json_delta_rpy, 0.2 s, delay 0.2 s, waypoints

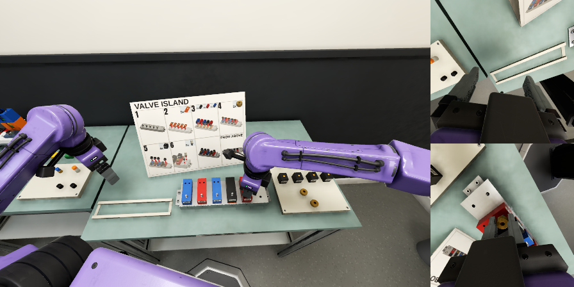R 392 -27 94, 0 0 -100, -98 18 0, 24. L 312 437 147, 0 0 -100, -32 -95 0, 92. Base. Head 14 49. Camera 126 20 606, 64 16 -75, 25 -97 0

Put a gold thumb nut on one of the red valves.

{"right": {"position": {"x": -1.3, "y": 1.1, "z": -2.4}, "rotation": {"roll": 0.4, "pitch": 0.0, "yaw": -0.9}, "grip": 0.17}, "left": {"position": {"x": -0.2, "y": -0.1, "z": 0.1}, "rotation": {"roll": -0.1, "pitch": 0.3, "yaw": 0.4}}, "head": {"pan": -0.2, "tilt": 0.0}}
